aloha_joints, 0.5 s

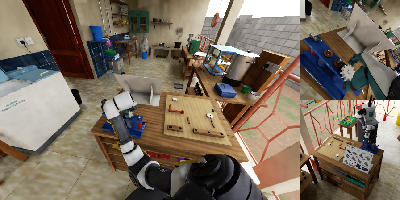R joints 32 -7 107 -30 -104 25, 514 -261 952, 0 0 -100, 78 -62 0, 66, tips 15 6 125, 24 87 126, 7 87 125, -10 40 61, -22 40 55. Torso joints 319. Base. Head -40 36. Camera 86 -59 1432, 59 -52 -62, -64 -76 3
[0.560, -0.122, 1.871, -0.526, -1.808, 0.428, 0.68, 0.015, 0.006, 0.125, 0.024, 0.087, 0.126, 0.007, 0.087, 0.125, -0.010, 0.040, 0.061, -0.022, 0.040, 0.055, 0.319, 0.000, 0.000, 0.000, -0.700, 0.620]

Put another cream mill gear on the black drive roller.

[0.606, -0.002, 1.910, -0.413, -1.901, 0.426, 0.70, 0.015, 0.005, 0.125, 0.024, 0.088, 0.126, 0.006, 0.088, 0.125, -0.010, 0.040, 0.065, -0.021, 0.039, 0.059, 0.319, 0.000, 0.000, 0.000, -0.700, 0.620]
